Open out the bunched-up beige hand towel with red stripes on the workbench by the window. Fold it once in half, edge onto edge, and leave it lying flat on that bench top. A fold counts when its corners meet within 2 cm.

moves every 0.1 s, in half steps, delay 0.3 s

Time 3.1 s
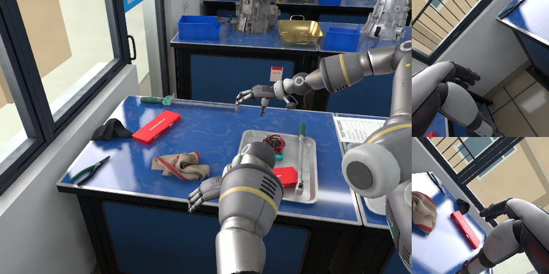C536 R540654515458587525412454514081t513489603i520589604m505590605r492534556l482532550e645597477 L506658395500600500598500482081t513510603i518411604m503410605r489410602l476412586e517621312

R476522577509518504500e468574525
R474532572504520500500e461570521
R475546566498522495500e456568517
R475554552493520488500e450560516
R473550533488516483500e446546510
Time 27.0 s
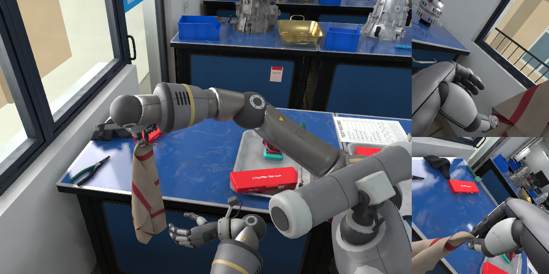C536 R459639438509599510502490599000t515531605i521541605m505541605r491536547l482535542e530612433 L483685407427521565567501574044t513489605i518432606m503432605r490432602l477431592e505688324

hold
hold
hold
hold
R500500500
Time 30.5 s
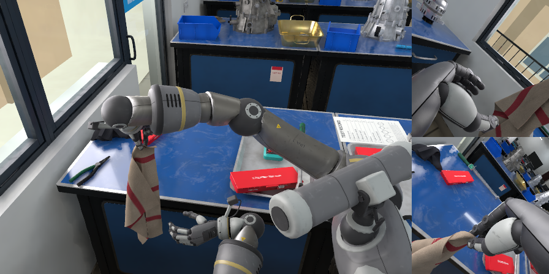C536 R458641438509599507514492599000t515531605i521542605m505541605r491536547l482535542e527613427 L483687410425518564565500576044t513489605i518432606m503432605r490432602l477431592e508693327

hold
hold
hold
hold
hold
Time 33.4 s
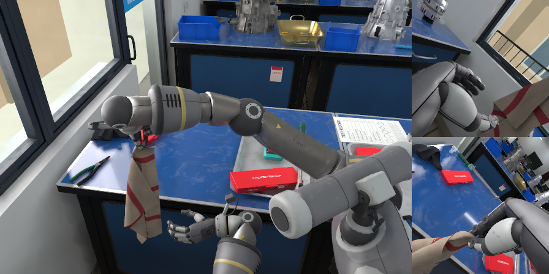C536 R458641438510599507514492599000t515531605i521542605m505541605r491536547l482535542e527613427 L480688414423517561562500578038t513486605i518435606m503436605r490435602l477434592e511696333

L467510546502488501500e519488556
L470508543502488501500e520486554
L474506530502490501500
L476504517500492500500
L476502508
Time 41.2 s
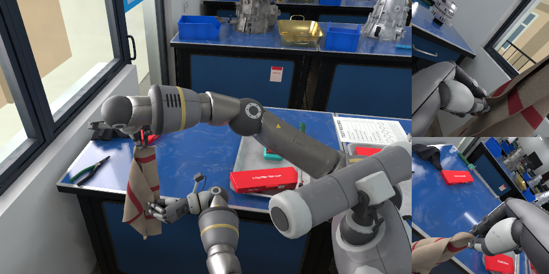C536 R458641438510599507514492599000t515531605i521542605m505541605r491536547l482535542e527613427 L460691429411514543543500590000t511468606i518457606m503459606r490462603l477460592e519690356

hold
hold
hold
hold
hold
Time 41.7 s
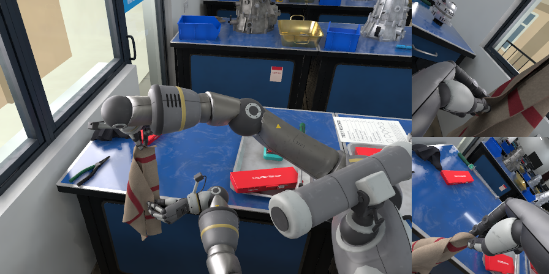C536 R458641438510599507514492599000t515531605i521542605m505541605r491536547l482535542e527613427 L460691429411514543543500590000t511468606i518457606m503459606r490462603l477460592e519690356

hold
hold
hold
hold
hold
R503494504500494500500 L501492494500506500500
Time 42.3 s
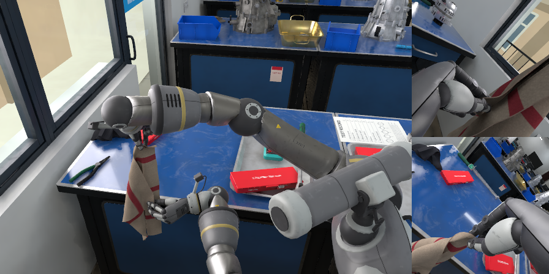C536 R458641438510599507514492599000t515531605i521542605m505541605r491536547l482535542e527613427 L460691429411514543543500590000t511468606i518457606m503459606r490462603l477460592e519690356

R507488508502486501500e517478519 L504482487500512500500
R512482512504478500500e530468530 L507470477500518500500e466498446
R515480514504470500500 L510462471500524500500e460496432
R514478516504466500500e537478551 L509460467500528500500e461496425
R515478519504464500500e534494559 L510458469500528500500e462488426
R517476519504466502500e532504562 L510456469500528500500e471494431
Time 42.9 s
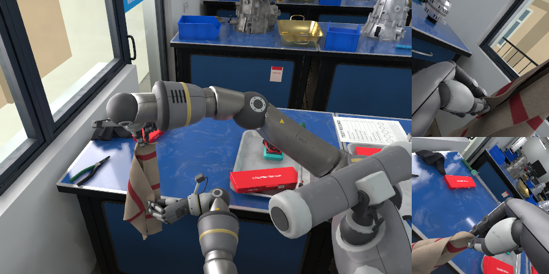C536 R460638440509599510501490599000t515531605i521542605m505541605r491536547l482535542e533607434 L461686426416514552552500585000t511468606i518457606m503459606r490462603l477460592e513690345

R519476520504466502500e533508560 L511456472500530500500e485508435
R521474526506466501500e535512561 L513454477500530500500e493512446
R525474535504466502500e537516565 L518450486498528499500
R533472547501466503500e547522572 L522442500496530498500
R541470558503466504500e555524574 L527434513496532500500
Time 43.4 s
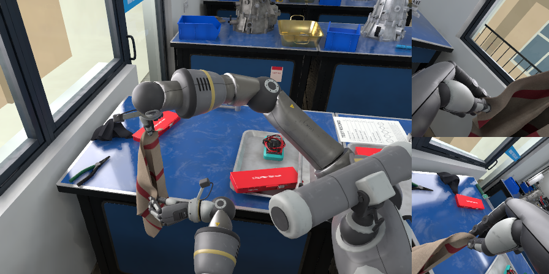C536 R464631445503599516469485594000t514531605i521542605m505541605r491536547l482535542e542607450 L465674419433515573574500568000t511468606i518457606m503459606r490462603l477460592e506690327

R545468567503466504500e563528573 L532434522495532497500
R549466573501466503500e566536570 L533430529495530497500
R550466575499466502500e559546562 L533428532495532497500e481446506
R550470575499466502500e551552556 L534428534495532497500e483440507
R551472574499468502500e548554548 L534430534494530499500e489442514
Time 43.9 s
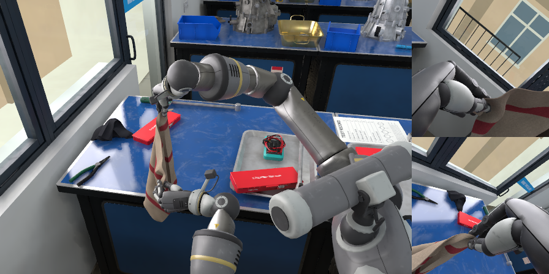C536 R474623460494598519441482578000t514531605i521542605m505541605r491536547l482535542e558615470 L473657421457519588590500544000t511468606i518457606m503459606r490462603l477460592e502681323

R555474574499470502500e543552541 L539434539492528498500e493446523
R557480574498472504500e540550533 L539438543492524498500e497448534
R560486574498476504500e540546528 L542440547494522499500e500448540
R563490573497478501500 L544442550494520499500e504444542
R563490571497480501500 L545444553492520498500e506420534
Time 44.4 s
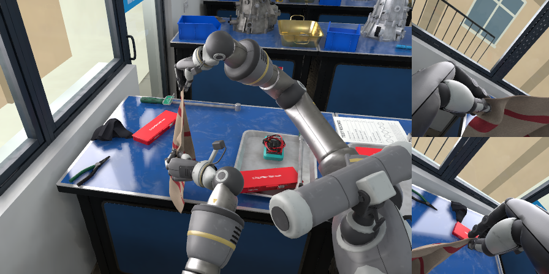C536 R487615479488598515422481559000t513531605i521542605m505541605r491536547l482535542e568626481 L483641431481525595598500519000t511468606i518457606m503459606r490462603l477460592e499668326

R565492572497482501500e546522516 L547446554492518498500e507396521
R566496570497482501500e538524514 L549450550493516501500e514388518
R563500562497484501500 L546458547494514499500e520398514
R562500555498486499500 L544466542496514500500e524414514
R564500547498488499500 L546472533496512500500e525428512
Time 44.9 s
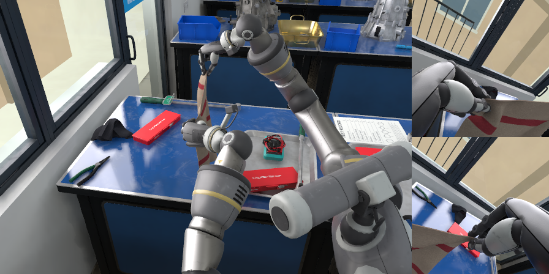C536 R505612500483598509411480540000t513531605i521541605m505541605r491536547l482535542e583637488 L497623447501532595600500499000t511467606i518457606m503458606r490462603l477460592e501642337

R562506541497490496500 L545478531496510500500e528432511
R560510540497492496500 L545484531497510501500e531434513
R559508538499494497500e522514504 L543486525497508501500e535434510
R552506530499494497500 L538488518498506499500e530446506
R538506523 L527492513498506499500e526458506
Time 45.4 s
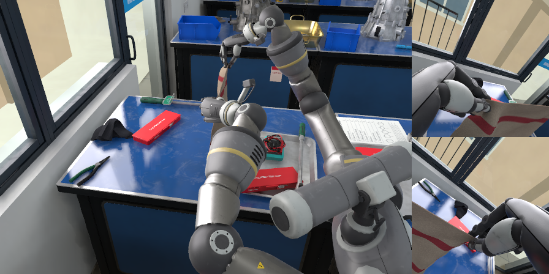C536 R521613513482598506407481530000t513531605i521541605m505541605r491536547l482535542e591639489 L509616457511536592599500488000t511467606i518457606m503459606r490462603l477460592e507624341

R520504514 L508496506
hold
R500500500501500498500
hold
hold
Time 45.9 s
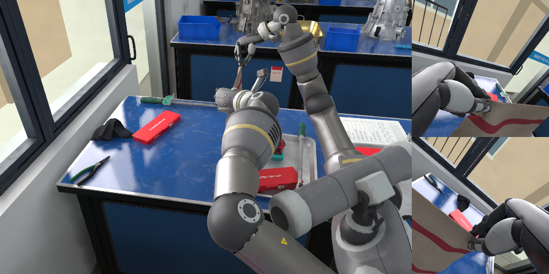C536 R533614520484599504405483526000t514530605i521542605m505541605r491536547l482535542e596641490 L519613463517538591598500482000t511467606i518457606m503459606r490462603l477460592e515612344

hold
R499500502 L495500496
hold
hold
hold
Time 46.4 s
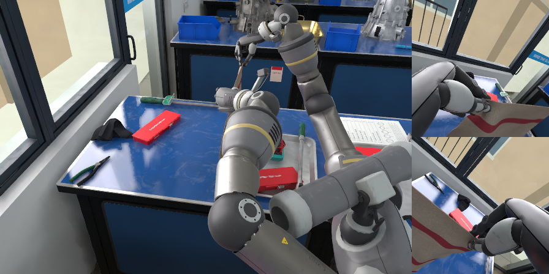C536 R533614520484599504405484526000t514530605i521542605m505541605r491536547l482535542e596641490 L519613463517538591598500481000t511467606i518457606m503459606r490462603l477460592e515612344

hold
hold
hold
hold
hold
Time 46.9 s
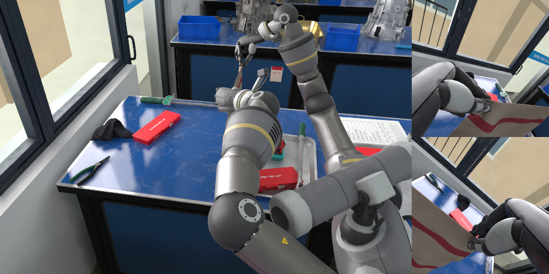C536 R533614520484599504405484526000t514530605i521542605m505541605r491536547l482535542e595641490 L519613463517538591598500481000t511467606i518457606m503459606r490462603l477460592e515612344

hold
hold
hold
hold
hold
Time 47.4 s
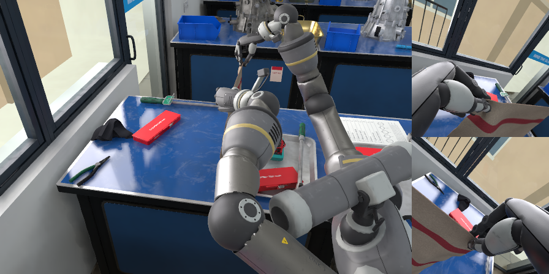C536 R533614520484599504405484526000t514530605i521542605m505541605r491536547l482535542e595641490 L519613463517538591598500481000t511467606i518457606m503459606r490462603l477460592e515612344

hold
hold
hold
hold
hold
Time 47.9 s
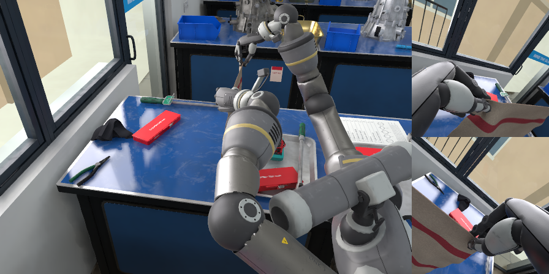C536 R533614520484599504405484526000t514530605i521542605m505541605r491536547l482535542e595641490 L519613463517538591598500481000t511467606i518457606m503459606r490462603l477460592e515612344

hold
hold
hold
hold
hold
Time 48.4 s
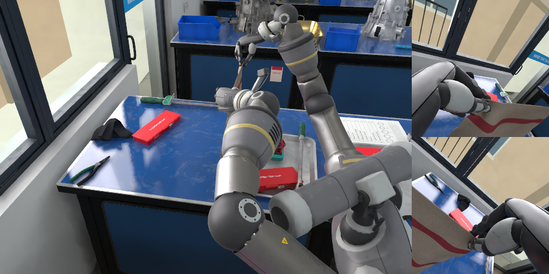C536 R533614520484599504405484526000t514530605i521542605m505541605r491536547l482535542e595641490 L519613463517538591598500481000t511467606i518457606m503459606r490462603l477460592e515612344

hold
hold
hold
hold
hold
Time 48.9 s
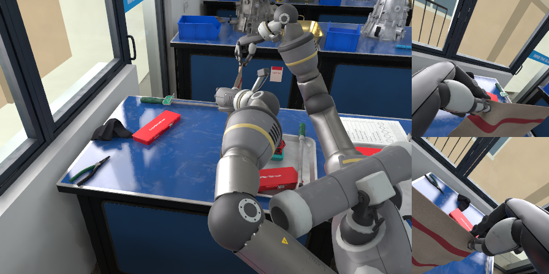C536 R533614520484599504405484526000t514530605i521542605m505541605r491536547l482535542e595641490 L519613463517538591598500481000t511467606i518457606m503459606r490462603l477460592e515612344

hold
hold
hold
hold
hold
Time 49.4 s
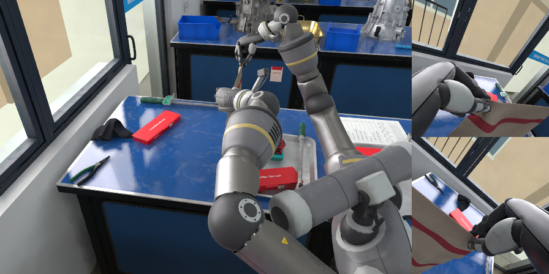C536 R533614520484599504405484526000t514530605i521542605m505541605r491536547l482535542e595641490 L519613463517538591598500481000t511467606i518457606m503459606r490462603l477460592e515612344

hold
R490514502 L490514497
R479528503 L484526497
R470538508 L479534498
R465540508499500502500 L475534501
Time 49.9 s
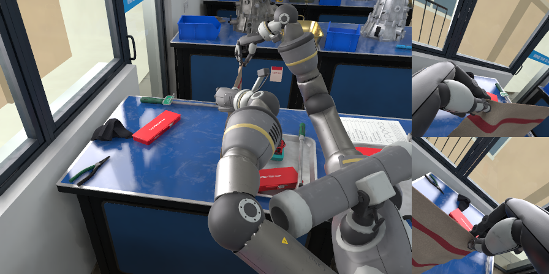C536 R533615520484599504405483526000t514530605i521542605m505541605r491536547l482535542e596641490 L519613463517538591598500482000t511467606i518457606m503459606r490462603l477460592e515612344

R465538508 L473530500e490514497
R463534507501502503500 L470526501499498502500
R462532506502502505500 L469524500
R461534508 L469528500498498499500
R460534509500500504500 L466528501496498500500
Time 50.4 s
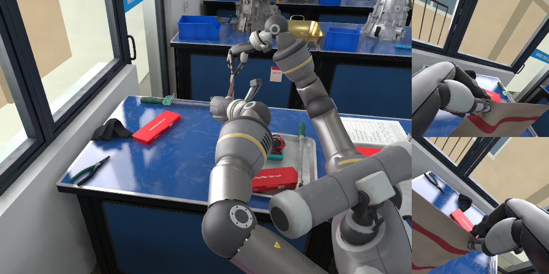C536 R524624521483598504405483526000t514530605i521541605m505541605r491536547l482535542e598645490 L514622464517538591598500482000t511467606i518457606m503459606r490462603l477460592e512617344

R461532508502500505500 L465526503
R463530508502502505500 L463526502497496501500
R461530508502502505500 L462526501496494500500e497508501
R458530509501500507500 L461528503496494500500
R461530508501500507500 L462530504495494502500
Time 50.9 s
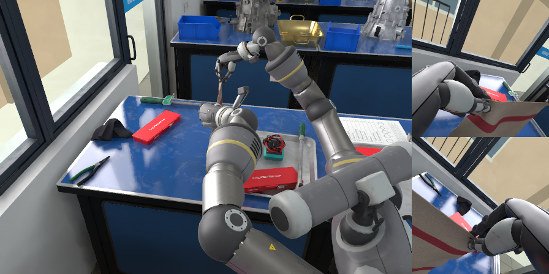C536 R514632523479598506406478525000t514530605i521541605m505541605r491536547l482535542e598647491 L506629465516541590598500483000t511467606i518457606m503459606r490462603l477460592e510622345

R460534509501500507500 L461536503495494502500
R458534509503500508500 L456538503496494500500
R456534508503500508500 L456542503496494500500
R456534508503502508500 L458544504495494502500
R456534508503502508500 L458542504495496502500
